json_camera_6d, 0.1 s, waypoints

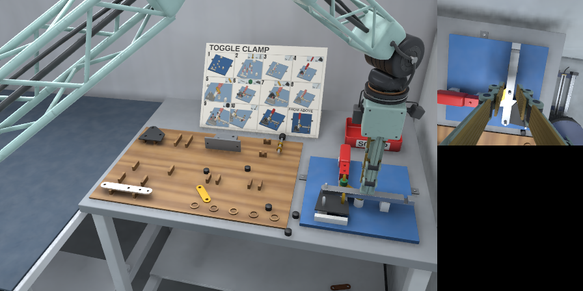R 376 88 1008, 5 83 56, -28 55 -79, 31. Base. Camera 744, -6 -83 -55
{"arm": {"position": [0.376, 0.088, 1.008], "rotation": [0.959, 0.113, -0.259, -0.277, 0.551, -0.787], "gripper": 0.031}, "base": [0.000, 0.000, 0.000]}

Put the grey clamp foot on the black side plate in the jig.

{"arm": {"position": [0.350, 0.063, 1.018], "rotation": [0.961, 0.102, -0.256, -0.269, 0.551, -0.790], "gripper": 0.071}, "base": [0.000, 0.000, 0.001]}
